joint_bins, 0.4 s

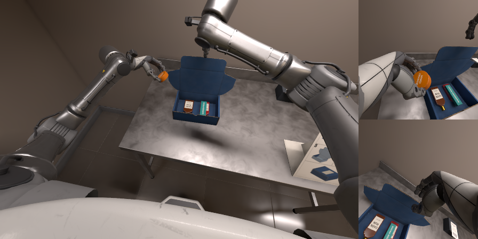R joints 74 28 -55 96 38 -93 71, 739 -2 349, 10 0 -100, 100 0 10, 30, tips 15 28 134, 26 74 135, 7 74 135, -11 44 71. L joints 30 43 -19 108 59 -62 54, 692 202 231, 0 -68 -73, -100 0 1, 49, tips 13 -19 134, 27 -85 135, 7 -84 135, -11 -47 60. Torso joints 787. Base. Camera 129 13 676, 57 10 -82, 17 -99 0

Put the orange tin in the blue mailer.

124 125 123 113 121 143 123 70 128 129 128 128 127 128 128 127 128 128 128 128 128 128 128 128 128 128 128 84 128 128 128 128 128 128 128 128 128 128 128 128 128 128 128 128
